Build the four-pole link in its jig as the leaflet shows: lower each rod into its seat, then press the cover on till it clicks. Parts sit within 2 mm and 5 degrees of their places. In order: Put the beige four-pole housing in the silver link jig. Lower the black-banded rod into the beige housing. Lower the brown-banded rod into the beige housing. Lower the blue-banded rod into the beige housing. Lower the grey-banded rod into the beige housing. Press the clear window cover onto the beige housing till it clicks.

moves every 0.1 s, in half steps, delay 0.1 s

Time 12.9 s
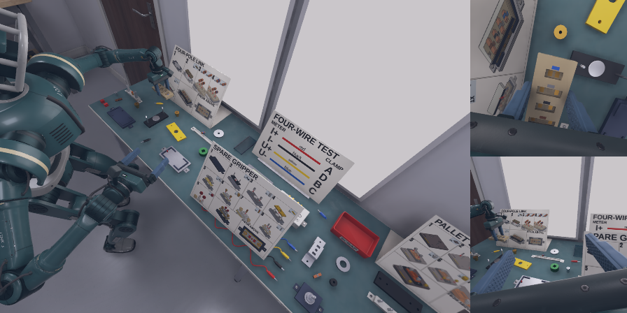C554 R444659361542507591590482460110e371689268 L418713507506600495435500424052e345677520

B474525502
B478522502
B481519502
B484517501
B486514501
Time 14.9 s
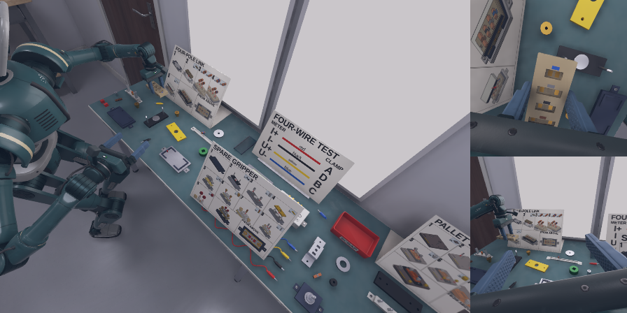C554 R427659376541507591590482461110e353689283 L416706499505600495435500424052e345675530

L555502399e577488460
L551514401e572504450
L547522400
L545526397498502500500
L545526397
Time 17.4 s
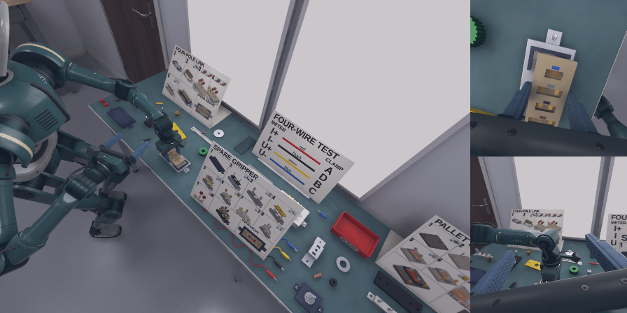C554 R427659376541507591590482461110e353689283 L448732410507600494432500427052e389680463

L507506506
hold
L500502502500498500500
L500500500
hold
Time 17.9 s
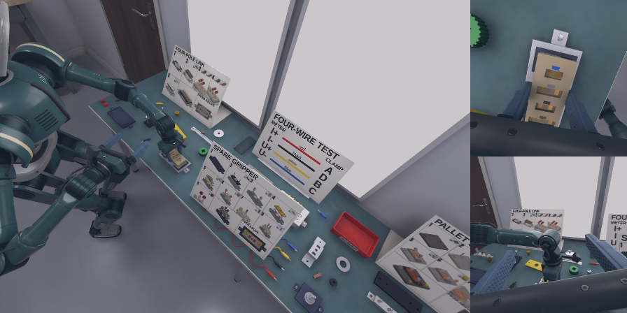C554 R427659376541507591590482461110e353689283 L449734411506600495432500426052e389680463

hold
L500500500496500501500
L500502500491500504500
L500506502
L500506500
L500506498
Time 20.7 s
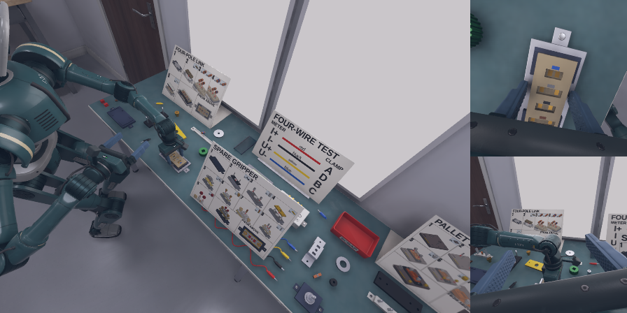C554 R427659376541507591590482461110e353689283 L449737411506600495433500426064e389681462

L490444528
L484434546498500498500
L478432561497500497500
L471442577497498497500
L465458584497498497480
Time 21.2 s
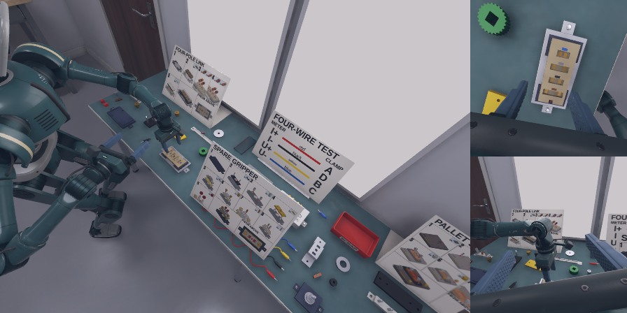C554 R427659375541507591590482461110e353689283 L446722420508600494433501426064e389678475

L459474593497500495500e460514598
L456486599495500495500
L453492602495500497500
L451494602497500497500
L453496600497500497500
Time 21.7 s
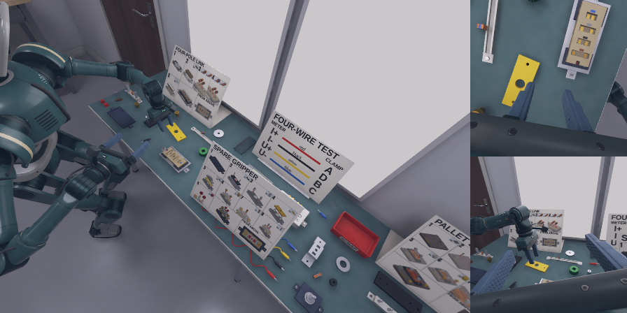C554 R427659376541507591590482461110e353689283 L435715444512599490433501426044e378680501

L453496602497500497500
L453496600497500497500
L451496602497500495500
L453496600495500495500
L453496600495500497500
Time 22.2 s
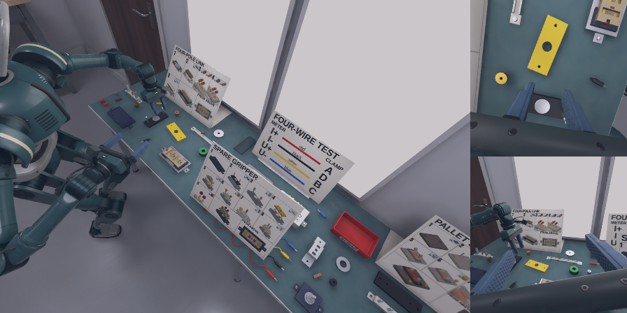C554 R427659376541507591590482461110e353689283 L422713470516598486433501426044e357678523

L455498601495500497500
L459500602497500495500
L461504602497500495500
L463506602495500497500
L463506604495500497500
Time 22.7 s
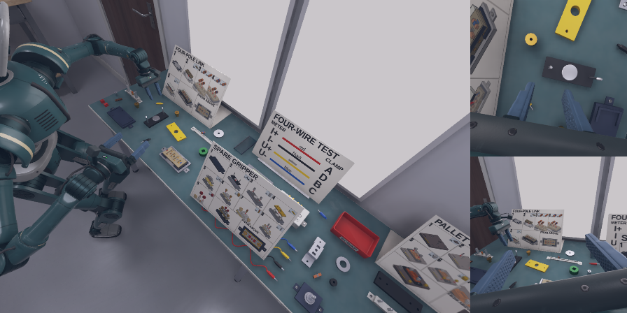C554 R427659376541507591590482461110e353689283 L411713497521596482433501425044e331669536

L463506602495500495500
L465508603495500495500
L465510605495500497500
L465510603495500497500
L469508604495500495500
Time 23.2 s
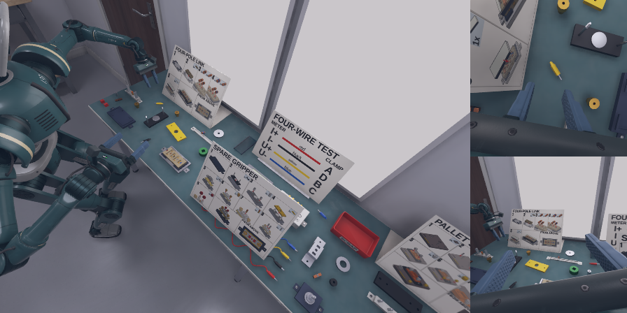C554 R427659376541507591590482461110e353689283 L401714524525594477433500425044e313655539

L481510602497500495500
L496512603497498495500
L517518598497500497500
L534522596497500495500
L547532584
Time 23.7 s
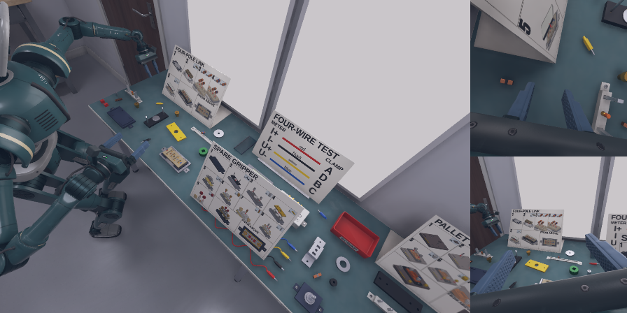C554 R427659376541507591590482461110e353689283 L398717551530592474434500425044e312655539

L550538572498500498500
L546542549
L536540532
L525534518
L515524507
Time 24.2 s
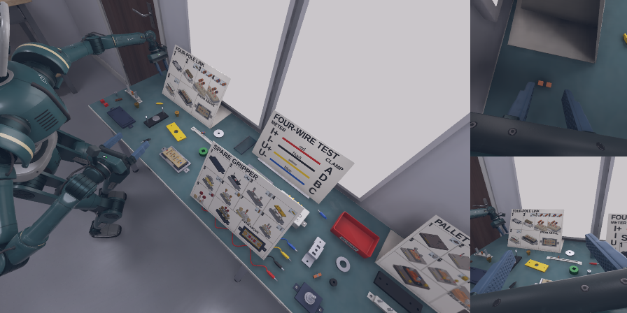C554 R427659376541507591590482461110e353689283 L408726567532590471434499425044e333670535

L508514502502498500500
hold
hold
hold
L502510492
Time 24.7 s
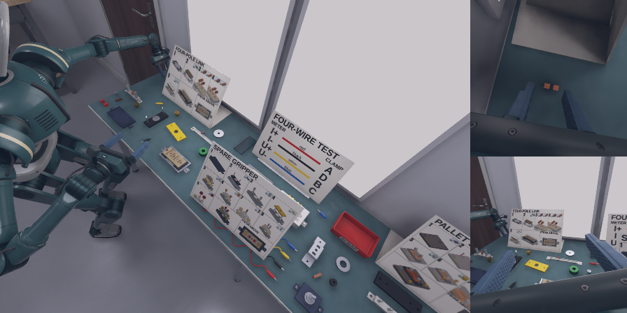C554 R427659376541507591590482461110e353689283 L410730568532591472434500425044e337672534

L503522486
L506530483
L506532483
L505528489
L501520494500498500500
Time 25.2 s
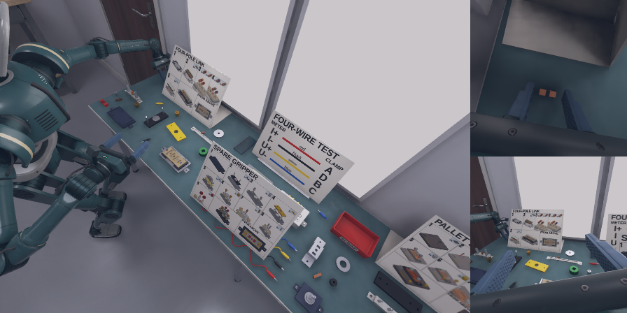C554 R427659376541507591590482461110e353689283 L411736565531591472434500425044e336674533

L500510500
hold
hold
L502500500500500500460
L500500500500500500460
L500500500500500500460
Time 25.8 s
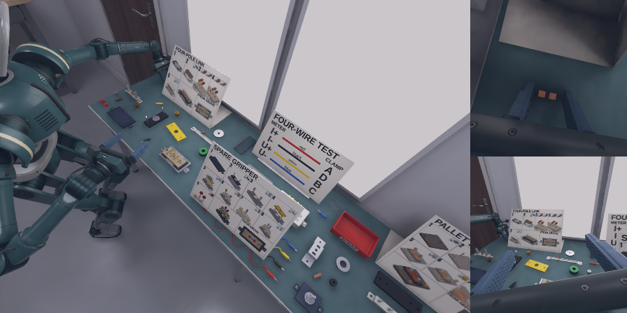C554 R427659376541507591590482461110e353689283 L411738565532591473435500424044e337675533

L500500500500500500465
hold
hold
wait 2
L496488501
L489474502
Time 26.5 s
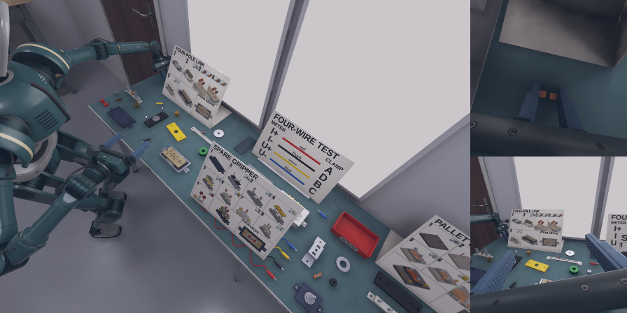C554 R427659376541507591590482461110e353689283 L411738565532591473435500424027e337675533

L479454504
L472442498
L460434487
L452436469
L446444447
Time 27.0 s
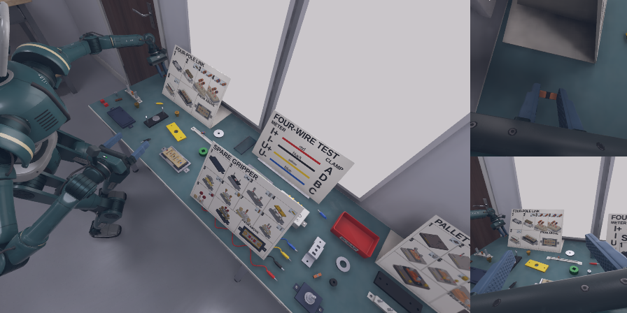C554 R427659376541507591590482461110e353689283 L405726564532591473435500424027e326668537

L448456429498502500500
L462470414
L478480403
L499488395
L517490397
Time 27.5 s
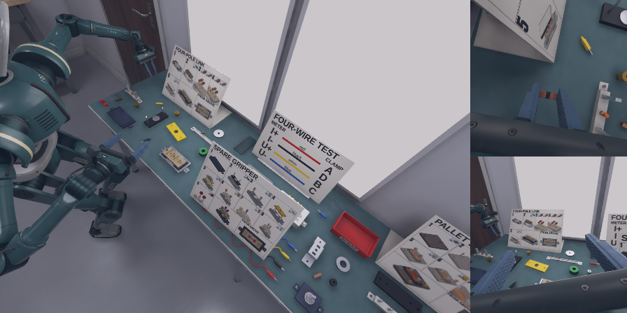C554 R427659376541507591590482461110e353689283 L395716546532591473435501424027e308648539

L531490396
L537492396
L539492398500502500500
L539490396
L539490396e552560497
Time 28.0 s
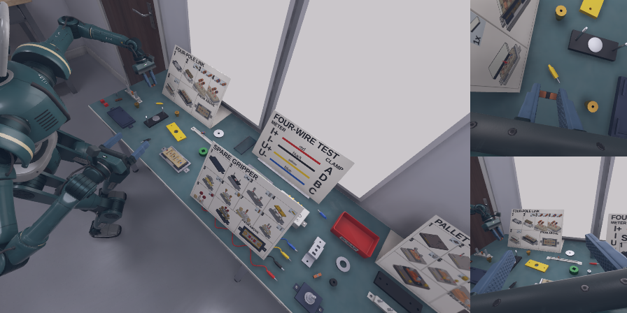C554 R427659376541507591590482461110e353689283 L403714519531591473434500425027e312654539

L539492398e561554493
L541492398498500498500e569558486
L539494396
L541496396
L541498398
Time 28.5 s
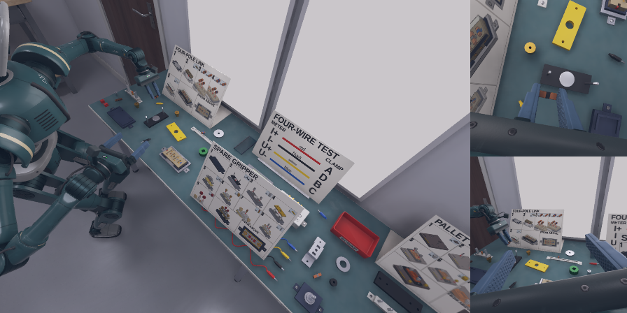C554 R427659376541507591590482461110e353689283 L413712491531591472434500425027e328670536

L543502399
L543504399
L543506399
L543504397
L543504397
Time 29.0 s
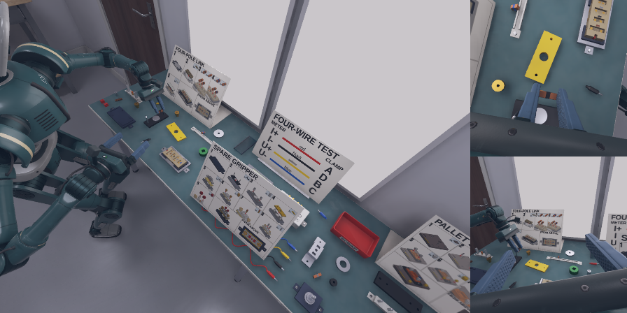C554 R427659376541507591590482461110e353689283 L425713465531591472433500425027e351682524

L543504399
L543504399500502500500
L543506397
L543512399
L540520404
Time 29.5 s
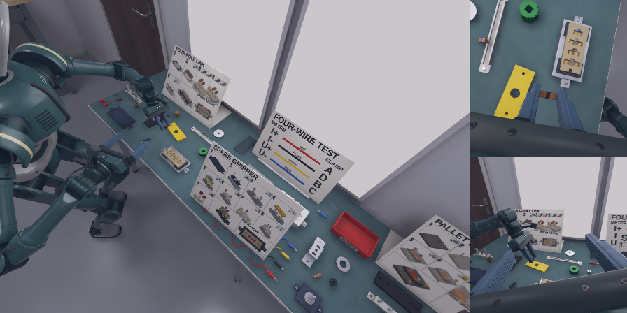C554 R427659376541507591590482461110e353689283 L436715438530591473433500426027e371687505

L535534416
L531544425
L523550442498500500500
L515550460
L508540481
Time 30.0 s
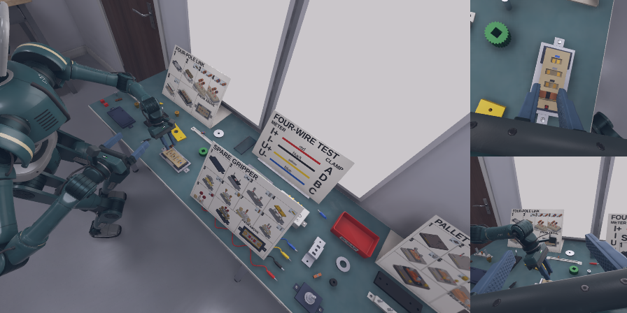C554 R427659375541507591590482461110e353689283 L445724416530591473433500426027e380689486

L504528493
hold
L500506500
hold
hold
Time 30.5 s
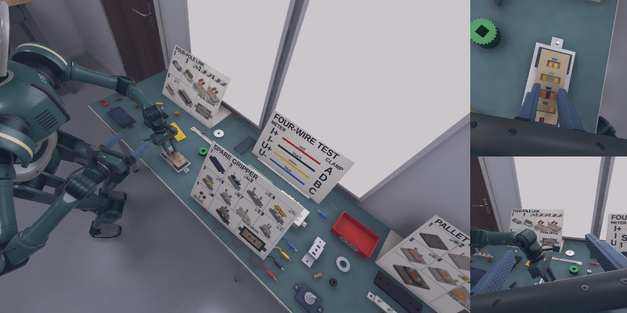C554 R427659376541507591590482461110e353689283 L446730414531591472433500426027e380691484

L500506500
L500510498500502500500
L498510498
hold
L500500500
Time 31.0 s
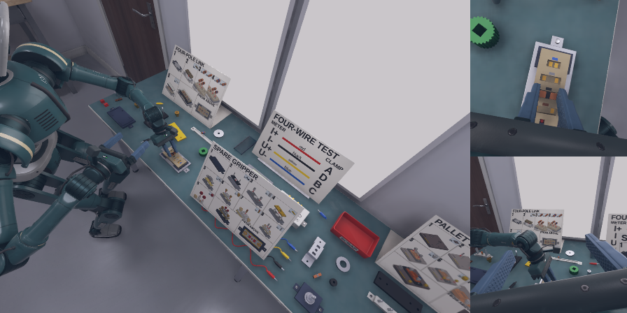C554 R427659376541507591590482461110e353689283 L446732414530591472432500427027e380692484

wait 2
L500502500
L500506500
L500508500
L500508500
L500506500
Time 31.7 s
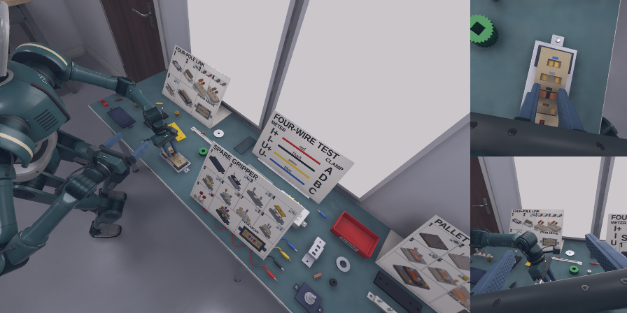C554 R427659376541507591590482461110e353689283 L446733414530591472432500427027e379692484

L500506500
L500504500
hold
hold
L500500500500500500514
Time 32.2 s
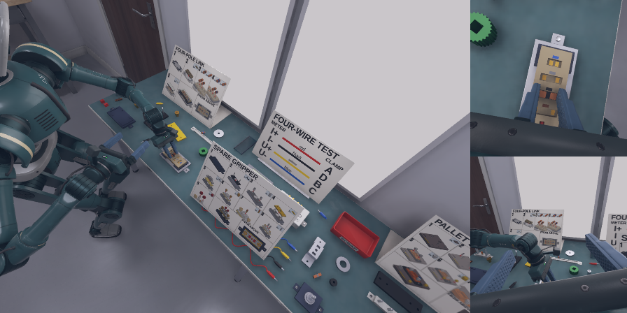C554 R427659376541507591590482461110e353689283 L446734414530591472432500427027e379693483

L500500500500500500507
hold
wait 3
L500488502
L499474506
L494454517500498500500
